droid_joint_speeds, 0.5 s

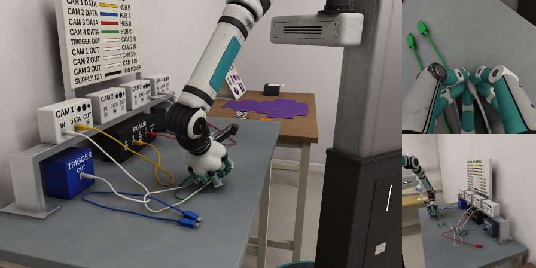R joints -101 88 57 -17 74 -14, 34 480 25, 39 -53 -75, -44 61 -66, 18, tips 0 -17 144, 13 -4 143, 12 13 145, -11 12 145, -14 -5 144. Torso joints 930. Base. Camera -718 922 401, 85 -45 -29, -47 -88 0

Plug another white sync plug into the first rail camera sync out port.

[0.00, -0.11, 0.10, 0.00, 0.00, 0.00, 1.00, 0.000, 0.001, -0.002, -0.002, 0.000, -0.002, 0.000, -0.002, -0.002, 0.000, 0.000, 0.000, 0.000, 0.000, 0.000, 0.000, 0.000, 0.000, 0.000]
